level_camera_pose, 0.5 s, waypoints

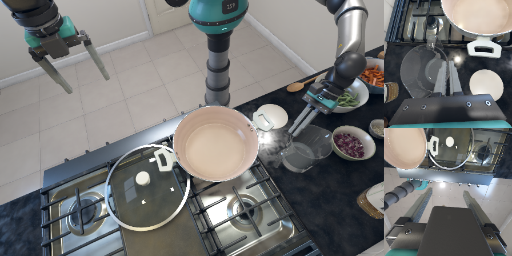R -282 328 352, 0 100 1, -92 0 -40, 80. L 279 589 339, -44 82 -37, -55 7 83, 6. Camera 720, -8 84 53, 100 9 0
R429582338500600501408500460080 L570647335456582463445507583006

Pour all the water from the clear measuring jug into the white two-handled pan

L570647335456582463445507583000
